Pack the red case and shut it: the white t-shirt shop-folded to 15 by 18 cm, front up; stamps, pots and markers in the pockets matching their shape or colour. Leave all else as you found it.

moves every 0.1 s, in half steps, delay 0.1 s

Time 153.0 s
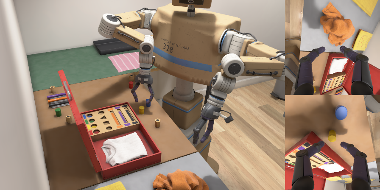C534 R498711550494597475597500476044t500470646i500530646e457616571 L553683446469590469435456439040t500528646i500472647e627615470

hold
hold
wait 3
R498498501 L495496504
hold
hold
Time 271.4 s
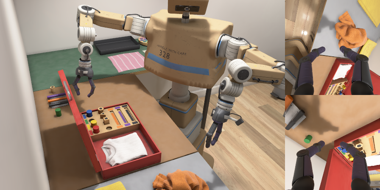C534 R420700550490596475596503474042t500470647i500529647e421618618 L566693452473590465443456431040t500528646i500472647e636632483

R422510502487532503500
R425508486488528504500
R425504471490526503500
R431504458491522505500e503506459
R435508457491520505500e505506452
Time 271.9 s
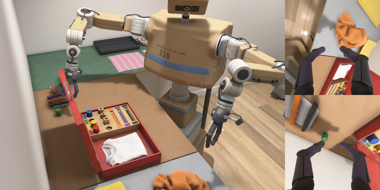C534 R399702547482593470587501450042t500470647i500529647e419623621 L566692452473590465443456431040t500528646i500472647e636632483

R446522469493516503500e504512461
R466544489494510502500
R484548503497506503500
R492542509497504503500
R498524507
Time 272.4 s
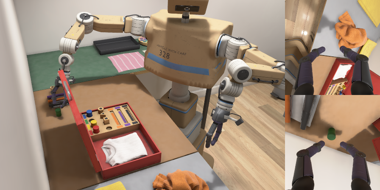C534 R389712542477592468581500441042t500470647i500529647e420627614 L566692452473590465443456431040t500528646i500472647e636632483

hold
hold
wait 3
R503496500
R504496499
hold
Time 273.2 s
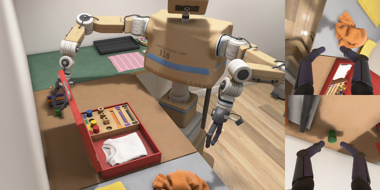C534 R388714542476591467581500441042t500470647i500529647e419629615 L566693452473590465443456431040t500528646i500472647e636632483

hold
hold
R500502503
R498508501
R498516501
R498518501
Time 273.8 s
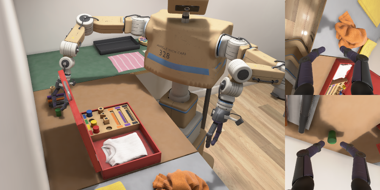C534 R388715542476591467581500441042t500470647i500529647e420629614 L566692452473590465443456431040t500528646i500472647e636632483

R498518501
R498516501
R497510500
R498506501
R501502502
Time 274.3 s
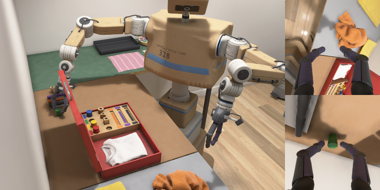C534 R387720542476591467581500441042t500470647i500529647e420632613 L566693452473590465443456431040t500528646i500472647e636632483

hold
hold
Rt500506500i500494500
hold
Rt500506500i500494500
Rt500507500i500494500
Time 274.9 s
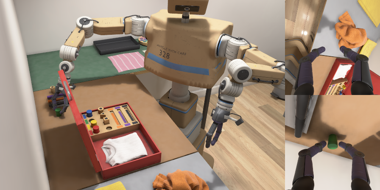C534 R387721542476591467581500441032t500476647i500524647e420632613 L566693452473590465443456431040t500528646i500472647e636632483

Rt500507500i500494500
Rt500504500i500494500
Rt500504498i500493498
Rt500508496i500487495
Rt500512495i500482493
hold
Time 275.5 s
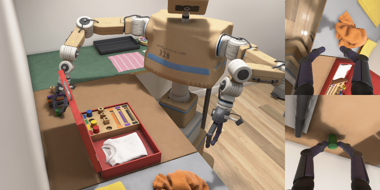C534 R387720542476591467581500441024t500480646i500520647e420632613 L566693452473590465443456431040t500528646i500472647e636632483

Rt500513496
hold
Rt500512496
R501494502
R503482503
R507464505
R516446507500496500500
R528434509500494500500
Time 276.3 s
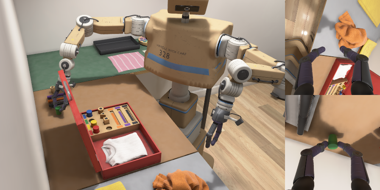C534 R388716542476591467581500441023t500481646i500520647e419631614 L566693452473590465443456431040t500528646i500472647e636632483

R541438513500492500500
R554444516500490500500
R562454517502486499500
R567464513502484499500e503476516
R570472508502486499500
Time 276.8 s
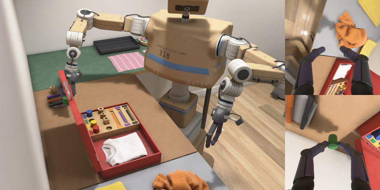C534 R400703545479591465586500449023t500481646i500520647e419624622 L566692452473590465443456431040t500528646i500472647e636632483

R572478501502486499500
R572486488502484499500
R571492476500482500500
R569494465500482500500
R563496457500482497500
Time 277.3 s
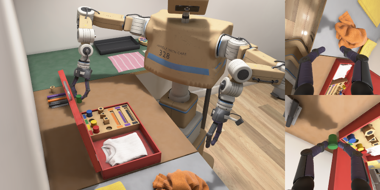C534 R419699542484591463592501461023t500481646i500520647e420621621 L566693452473590465443456431040t500528646i500472647e636632483

R559498449500480497500
R552500443499482498500t500510496i500485494e517492435
R544502436500486500500t500507498i500490497
R534504434500490500500t500506498
R529510441500492500500i500491497
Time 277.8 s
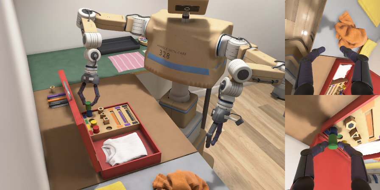C534 R432700527490592462597500475023t500480646i500521647e423619606 L566693452473590465443456431040t500528646i500472647e636632483

R524514450497494500500i500490497
R513518472t500508497i500488496
R506522488
R500522497
R501522502t500506498i500490496
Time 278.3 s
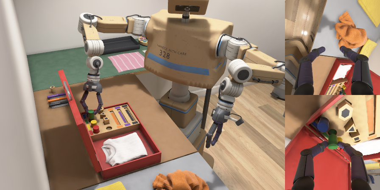C534 R436705517492592461598500479023t500480646i500521647e427622595 L566693452473590465443456431040t500528646i500472647e636632483

R500516503i500491497
R500510503
hold
R501500504
hold
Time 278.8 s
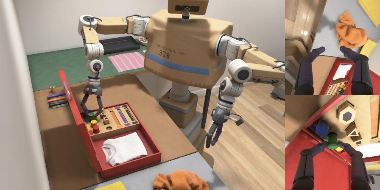C534 R436708517492591460598500478024t500480646i500521647e427624594 L566693452473590465443456431040t500528646i500472647e636632483

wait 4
R500496503
hold
hold
R500498503
hold
hold
R498500504
R498502504
R498504504
R500506503
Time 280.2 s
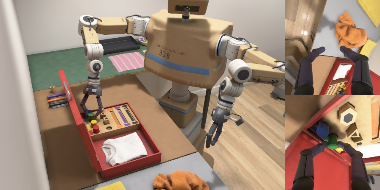C534 R436709518492591460598500478024t500480646i500521647e427625595 L566693452473590465443456431040t500528646i500472647e636632483

R501508504
R501510504
R500508503
R500506503
R501504502
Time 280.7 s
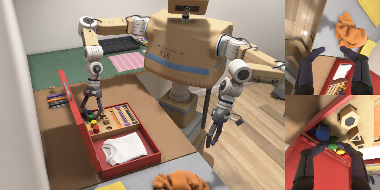C534 R435712518492591460598500478024t500480646i500521647e426626595 L566693452473590465443456431040t500528646i500472647e636632483

R500502503
R500500503
hold
Rt500507498i500489496
Rt500508498i500487496
Rt500504499i500494498
Rt500500499i500500501
Rt500498500i500502500
Rt500496500i500504500
Rt500493500i500505499
Rt500495500i500504500
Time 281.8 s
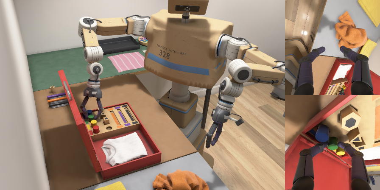C534 R435713518492591460598500478028t500478646i500523647e426627595 L566693452473590465443456431040t500528646i500472647e636632483

Ri500502500
hold
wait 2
R500488503
R500470503
R494452512500504500500e502468506
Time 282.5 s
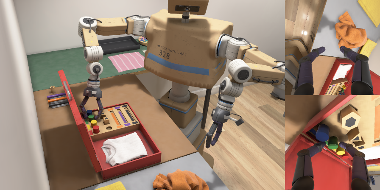C534 R435711518492591460598500478037t500473646i500526647e426627595 L566693452473590465443456431040t500528646i500472647e636632483

R481442528500512500500
R473450550502518499500
R472470571502522499500
R475484584502524499500
R478490587502522499500
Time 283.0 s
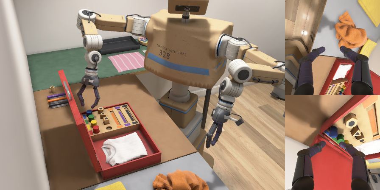C534 R430701529487592462594499466037t500473646i500526647e424620603 L566693452473590465443456431040t500528646i500472647e636632483

R477494586502522499500
R471498582503522500500
R462500577503524500500
R451500573502524499500
R443500569502522499500e496510562
